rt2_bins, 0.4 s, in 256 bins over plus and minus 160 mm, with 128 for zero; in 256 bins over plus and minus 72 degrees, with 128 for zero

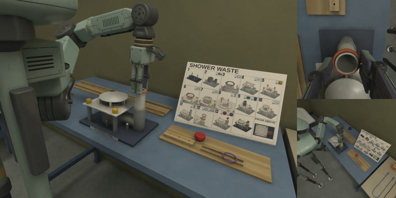R 503 -136 1047, 0 0 -100, -100 0 0, 46. Base. Camera -25 -473 1252, 81 46 -37, 52 -85 7

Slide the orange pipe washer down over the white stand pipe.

0 128 129 110 128 128 128 178 128 128 128
